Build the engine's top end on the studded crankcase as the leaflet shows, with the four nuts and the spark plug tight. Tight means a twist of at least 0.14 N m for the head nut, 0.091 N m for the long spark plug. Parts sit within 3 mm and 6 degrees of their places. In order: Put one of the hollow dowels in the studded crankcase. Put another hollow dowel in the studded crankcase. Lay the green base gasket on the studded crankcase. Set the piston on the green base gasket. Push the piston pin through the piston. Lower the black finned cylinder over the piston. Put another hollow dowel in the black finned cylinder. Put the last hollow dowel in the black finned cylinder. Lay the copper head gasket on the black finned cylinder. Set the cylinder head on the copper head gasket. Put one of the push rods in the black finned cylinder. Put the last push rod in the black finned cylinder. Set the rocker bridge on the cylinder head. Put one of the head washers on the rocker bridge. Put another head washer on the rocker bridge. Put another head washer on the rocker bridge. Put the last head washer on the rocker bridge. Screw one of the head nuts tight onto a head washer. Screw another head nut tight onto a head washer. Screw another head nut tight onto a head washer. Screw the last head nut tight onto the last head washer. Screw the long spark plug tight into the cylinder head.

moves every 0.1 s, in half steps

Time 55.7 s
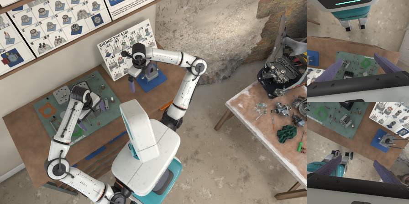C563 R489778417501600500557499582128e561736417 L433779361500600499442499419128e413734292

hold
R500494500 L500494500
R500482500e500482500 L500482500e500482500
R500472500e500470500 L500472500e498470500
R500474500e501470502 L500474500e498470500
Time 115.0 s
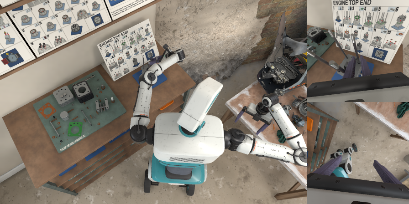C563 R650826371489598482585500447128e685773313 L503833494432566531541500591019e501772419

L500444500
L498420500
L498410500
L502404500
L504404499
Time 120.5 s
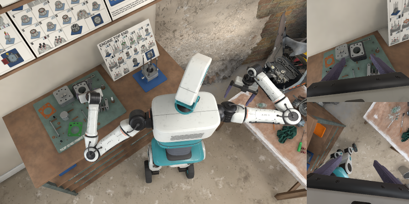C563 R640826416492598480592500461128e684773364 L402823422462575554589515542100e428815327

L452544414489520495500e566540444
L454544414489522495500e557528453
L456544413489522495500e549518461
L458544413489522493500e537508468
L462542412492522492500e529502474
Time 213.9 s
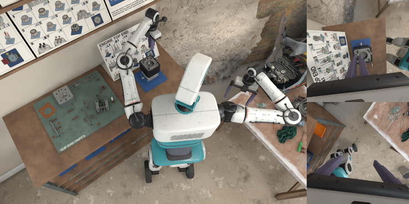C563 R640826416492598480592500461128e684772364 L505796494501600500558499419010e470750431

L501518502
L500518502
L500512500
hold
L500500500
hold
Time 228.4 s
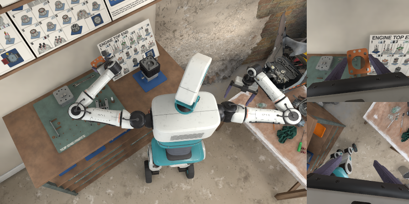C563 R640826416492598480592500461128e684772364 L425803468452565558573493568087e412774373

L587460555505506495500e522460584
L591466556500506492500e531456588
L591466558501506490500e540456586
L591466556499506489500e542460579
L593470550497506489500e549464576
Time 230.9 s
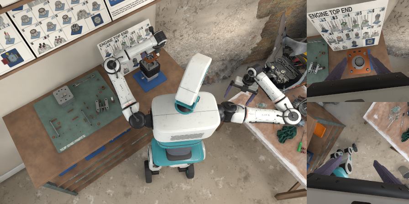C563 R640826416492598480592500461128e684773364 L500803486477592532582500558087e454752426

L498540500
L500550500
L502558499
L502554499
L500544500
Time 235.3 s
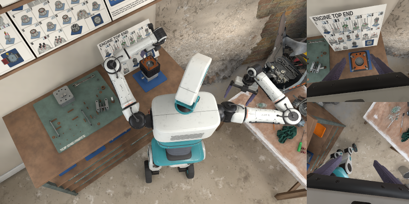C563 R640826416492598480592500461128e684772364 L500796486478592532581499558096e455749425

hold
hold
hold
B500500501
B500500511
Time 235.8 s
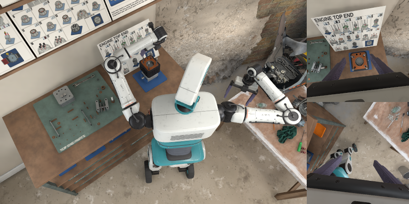C563 R640826416492598480592500462128e684772364 L500795486477592532581499559096e455748424

B500500529
R498500501 L496500501 B500500545
B500500550
L498500500 B500500545
B500500531
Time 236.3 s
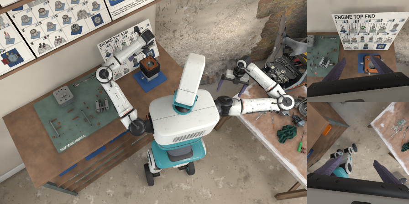C563 R629826430495598479597500477128e682773385 L479795477473592528571499571096e446748409

hold
R502500499 L504500501
hold
hold
hold
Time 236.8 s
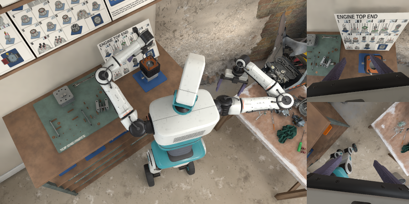C563 R629826430495598479597500478128e681772387 L479795476472592528570499571096e445748407

L479492493502500500500
L454486486506502501500
L427492479510504501500
L407506475512504501510
L399516475512504503500
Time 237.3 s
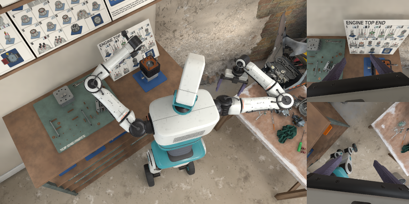C563 R629826430495598479597500478128e681772387 L461794471472589536572494569096e433750397

L401520475511504505526
L402524473509504506500
L402528471507504506526
L403532469505504505500e457536423
L403536469504502507500e466532423
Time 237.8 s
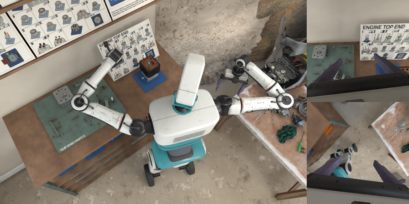C563 R629826430495598479597500478128e681772387 L434802464469584544575493566128e417761376

L401536469502502507500
L401534467500504506500
L403536467497504505500
L404536470495502503500
L404536470495502503500
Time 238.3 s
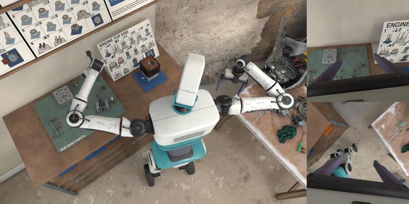C563 R629826430495598479597500478128e681772387 L408811456467584544577497563128e411771358

L404536470493502502500
L405538468492504500500
L405540468492504498500
L407544466491502496500
L407546466491502496500
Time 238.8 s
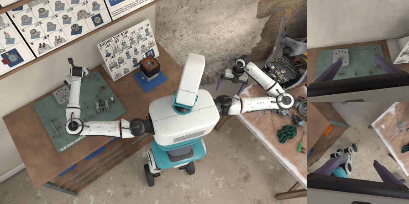C563 R629826430495598479597500478128e681772387 L382823447471588538580501561128e411776349

L409546469491504496500
L411546467489504493500
L417544469490504491500e501492519
L422542472492502492500e499494527
L436534478493502494500
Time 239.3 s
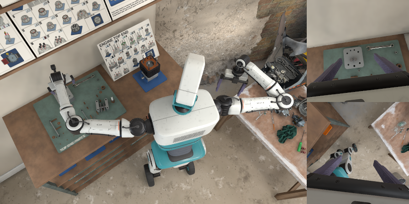C563 R629826430495598479597500478128e681773387 L359835439479593531582499558128e411776352

L455536482493502494500
L474536489
L485536494
L495536497
L500536498
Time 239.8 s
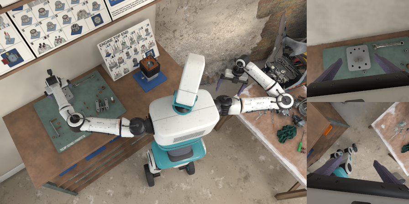C563 R629826430495598479597500478128e681773387 L354845437481594529582499557128e411778357

L502522500
hold
hold
hold
L496524499
L496546501
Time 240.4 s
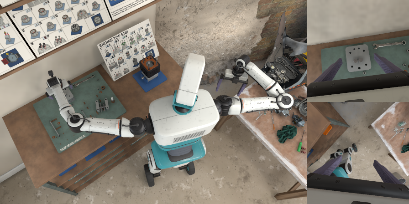C563 R629826430495598479597500478128e681773387 L354848437481594529582499557128e411780357

L498550501
L500542502
L498538500
L498534500
L500526500
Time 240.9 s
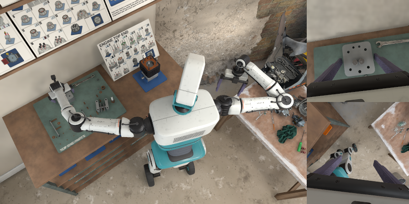C563 R629826430495598479597500478128e681773387 L353860437481594529582499557128e411783359

L500516500
L500508500
hold
hold
L500498500500500500460
L500498500500500500460
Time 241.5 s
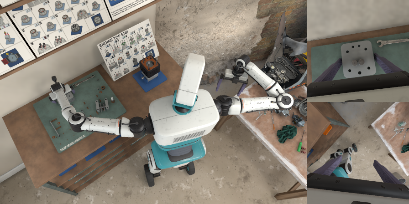C563 R629826430496598479597500478128e681773387 L353862437481594529582499557128e411783359

L500500500500500500460
L500500500500500500460
L498500500500500500490
L498500500500500500490
L498500500500500500490
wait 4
L498470500
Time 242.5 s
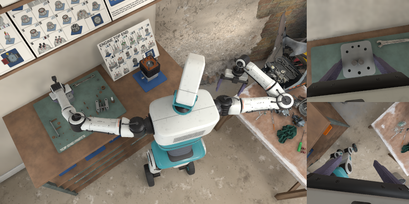C563 R629826430496598479597500478128e681773387 L353862437481594528582499557108e411783359

L499438498
L501406504
L511388505
L522392512503500503500
L538406520505500505500e501474480
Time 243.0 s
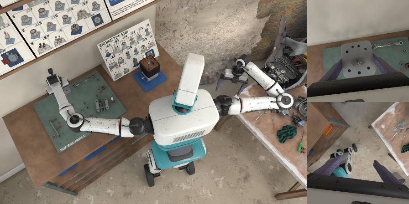C563 R629826431496598479597499478128e681773387 L356841437480594528582500557108e411779356

L564420524509500506500
L584428527510500509500
L596438528510500509500
L599444533511502507500
L598448535511502507500
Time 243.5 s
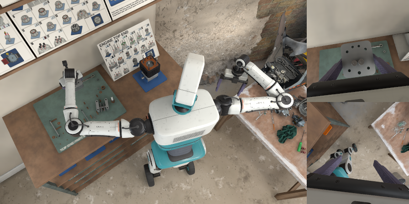C563 R629826431496598479597499478128e681772387 L379826445473590535582502558108e411776349

L598446537511502505500
L598448535512500503500
L598450535512500503500
L598452535510502502500e502478532
L600450536508502500500e504472540
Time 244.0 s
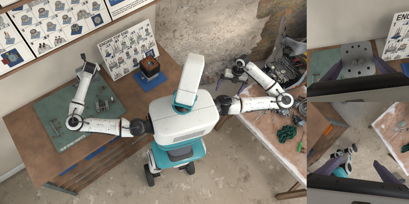C563 R629826431496598479597499478128e681772387 L405815454471586542582499558108e411773354

L598450535508502500500e506472543
L599450533506502500500e509468548
L596450535505500497500
L595452534505500497500
L595456532503502497500
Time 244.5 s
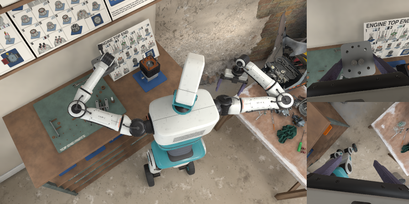C563 R629826431496598479597499478128e681772387 L431804464473585545582495558108e414765368

L599462531501502496500
L601464534501500496500e534462568
L603466532499500496500e541460568
L606466531497502495500e550460570
L609466527495502497500e558462572
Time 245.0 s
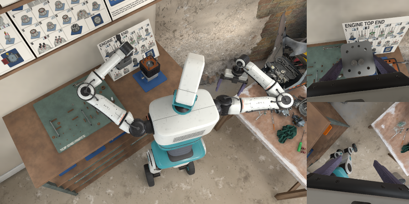C563 R629826431496598479597499478128e681773387 L459796473478588542582493557108e425755388

L609470525495500497500e565464570
L610474523493500496500e570468565
L607476525493500496500e577472563
L605478526492500498500e584474560
L596484526490502499500e587480555
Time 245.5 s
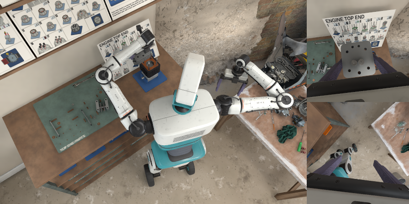C563 R629826431496598479597500478128e681772387 L488792480480592533581496558108e446747407

L587490524490502499500e583488546
L567496519494500500500e566494531
L548500512498500501500e547498520
L526510504500500500500e520506511
L511518499e500508506
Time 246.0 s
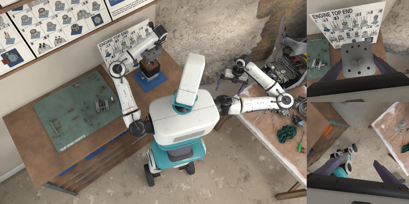C563 R629826431496598479597500478128e681773387 L502795484481594528581499558108e462746416

L503514497e496504501
Le498500500
hold
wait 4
L501490496
hold
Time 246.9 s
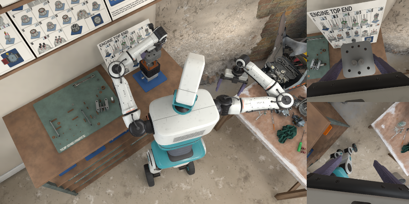C563 R629826431496598479597500478128e681772387 L502796483481594528581499558108e461747416

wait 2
L500494498
L500498498
L502502499
L502502499
L502502499
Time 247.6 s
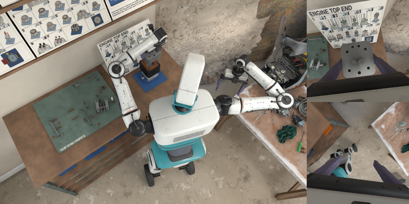C563 R629826431496598479597500478128e681772387 L502798484481594528581499558108e461748416

L500502498
L500502498
L500498498
L500496498
L501496496
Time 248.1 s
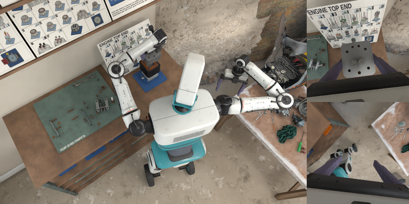C563 R629826431496598479597500478128e681772387 L502800484481594528581499558108e460749417

L501498496
L502498499
L502498499
L500498498
L501498496
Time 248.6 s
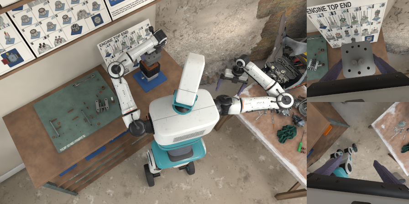C563 R629826431496598479597500478128e681772387 L502802484481594528581499558108e460750417

hold
hold
L500490498
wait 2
L502514499
L502536499
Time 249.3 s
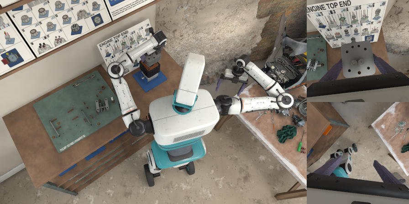C563 R629826431496598479597500478128e681772387 L502806483481594528581499558108e459751417

L500548498
L500542498
L501536496
L501528496
L501518496
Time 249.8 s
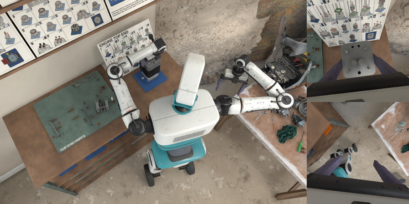C563 R629826431496598479597500478128e681772387 L502818483481594528581499558108e457757419

L500508498
L502504499
L502504499
L503504497
L503508497
hold
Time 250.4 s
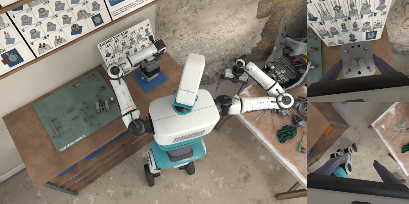C563 R629826430495598479597500478128e681772387 L502820483480594529581499558108e457758419

hold
hold
L500494500
hold
hold
hold
L500492498
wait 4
L500502498500500500514
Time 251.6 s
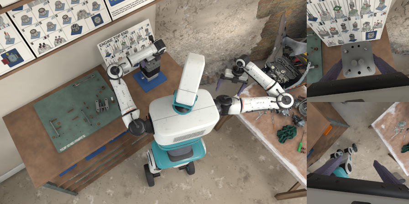C563 R629826431496598479597500478128e681772387 L502820484481594529581499558108e457758419

L500508498500500500508
L500512498
hold
hold
hold
hold
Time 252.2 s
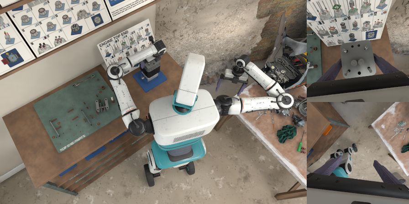C563 R629826430496598479597500478128e681772387 L502822483481594529581499558116e457759419

hold
L500492500
L500476500
L500468500
L500468498
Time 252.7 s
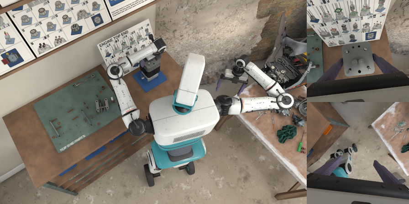C563 R629826430496598479597500478128e681772387 L502817483481594529581499558116e457757419

L500478498
L500490500
L500498500
hold
hold
L500468500
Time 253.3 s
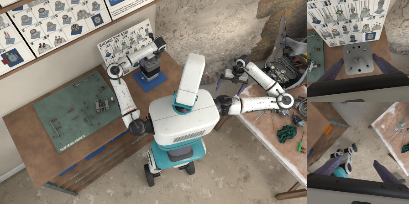C563 R629826430496598479597500478128e681772387 L502814483481594528581499558116e458756418

L500436502
L497420497
L488422491
L461446474
L431476456502500500483
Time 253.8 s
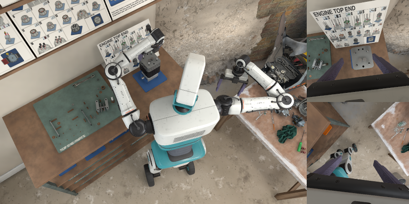C563 R629826430495598479597500478128e681772387 L497796479481594529581499558116e456748414

L413500445
L407514442502500500460
L410522440501500502460
L413526437500500502460
L415530435500500502460
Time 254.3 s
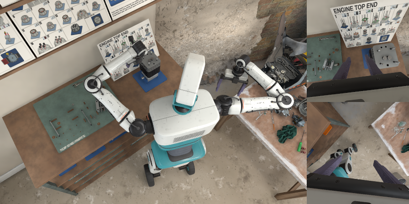C563 R629826430495598479597500478128e681772387 L472801463480593531582498557047e432753398

L418534434501500502462e434528419
L418536432e440530413
L420534432500498502500
L422538433501498502500
L422540433501500502500
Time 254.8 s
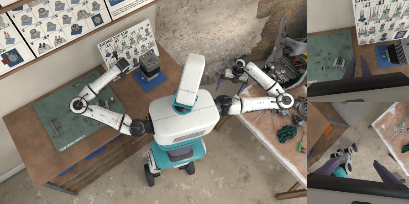C563 R629826430495598479597500478128e681772387 L450811445478592534582498558019e416763373

L423538429501500504500
L425538428
L432540427501500502500
L434542426503500503500
L437546424503498503500
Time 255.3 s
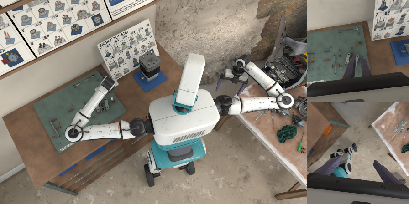C563 R629826430495598479597500478128e681772387 L431822425476590536582499557019e411777341

L439548423501498502500
L443550424501500502500e543552379
L445550424503500503500e556554382
L445550424503500503500e568548387
L445550422503500505500e578536396
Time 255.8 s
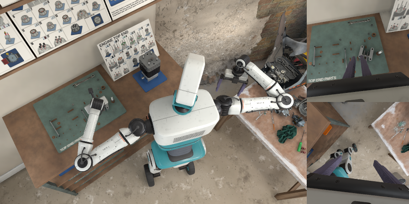C563 R629826430495598479597500478128e681773387 L415836405474588539582499557019e424791309

L449548423503498505500e583530407
L454548429503498503500e583526424
L461542443503500503500e569522447
L471536460
L483534477
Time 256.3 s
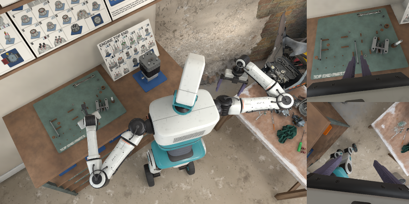C563 R629826430495598479597500478128e681772387 L404847389472586542582499558019e443797290

L490536489
L495538495
L499536498
L500522500
L500506500
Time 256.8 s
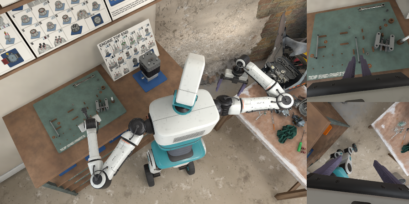C563 R629826430496598479597500478128e681772387 L403855388472586541582499558019e445797289

hold
hold
L504518499e507512498
L507534498500498500500e509514496
L505536497e503498497
L502530499e497486497
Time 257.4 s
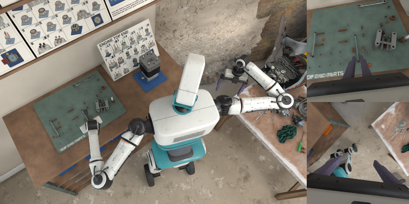C563 R629826430495598479597500478128e681772387 L404861388471586541581499558019e446798289

L502522500e494486500
L502516500e494486500
hold
L500502500
L500502500500500500481
hold
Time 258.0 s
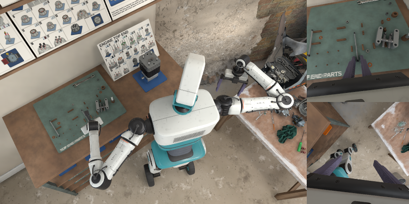C563 R629826430495598479597500478128e681772387 L405864388471586541581499558019e445796289

hold
hold
hold
hold
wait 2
L498474501
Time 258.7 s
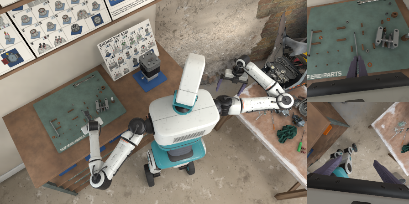C563 R629826430495598479597500478128e681772387 L405864388471586541581499558005e445796289

L496442501
L500420502e498490500
L500414506e493496502
L501412511500500502500e483494510
L502412517499504504500e476494515
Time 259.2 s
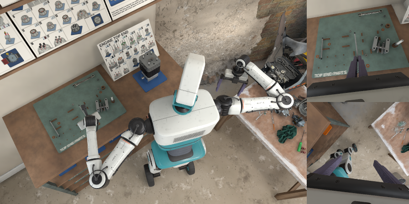C563 R629826430496598479597500478128e681773387 L405844389471586541581500558005e443793289

L502414525499514512500
L502416533499522520500
L503414544498524526500
L504408550498526526500e447490546
L505404553498526526500
